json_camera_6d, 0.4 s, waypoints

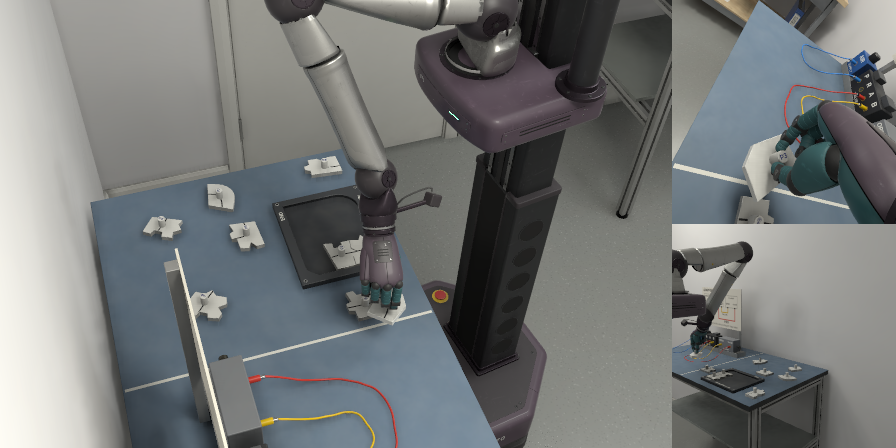R 98 139 1599, 0 68 74, 10 73 -67, 2, tips 14 36 124, 19 61 124, 6 43 74, -10 40 66, -22 39 60. Camera 1378, 0 -68 -74
{"arm": {"position": [0.098, 0.139, 1.599], "rotation": [0.995, -0.074, 0.062, 0.097, 0.732, -0.674], "gripper": 0.002, "thumb": [0.014, 0.036, 0.124], "index": [0.019, 0.061, 0.124], "middle": [0.006, 0.043, 0.074], "ring": [-0.010, 0.040, 0.066], "little": [-0.022, 0.039, 0.060]}}

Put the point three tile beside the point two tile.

{"arm": {"position": [0.058, 0.102, 1.632], "rotation": [0.862, 0.373, -0.344, -0.507, 0.636, -0.581], "gripper": 0.000, "thumb": [0.014, 0.039, 0.123], "index": [0.019, 0.057, 0.122], "middle": [0.006, 0.043, 0.073], "ring": [-0.010, 0.040, 0.065], "little": [-0.021, 0.039, 0.059]}}
